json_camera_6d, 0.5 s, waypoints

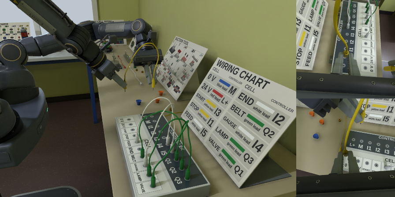R -97 -56 800, 55 55 63, 53 36 -77, 11. L 16 -68 820, 19 95 -23, -96 13 -26, 10. Base. Camera 1267, 0 -91 -42
{"right": {"position": [-0.097, -0.056, 0.800], "rotation": [0.649, -0.755, 0.097, 0.529, 0.356, -0.770], "gripper": 0.011}, "left": {"position": [0.016, -0.068, 0.820], "rotation": [0.222, -0.273, -0.936, -0.956, 0.127, -0.264], "gripper": 0.010}, "base": [0.000, 0.000, 0.000]}

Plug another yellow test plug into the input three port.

{"right": {"position": [-0.097, -0.056, 0.799], "rotation": [0.649, -0.755, 0.097, 0.529, 0.355, -0.771], "gripper": 0.000}, "left": {"position": [0.016, -0.068, 0.820], "rotation": [0.222, -0.274, -0.936, -0.956, 0.127, -0.264], "gripper": 0.000}, "base": [0.003, -0.067, 0.000]}
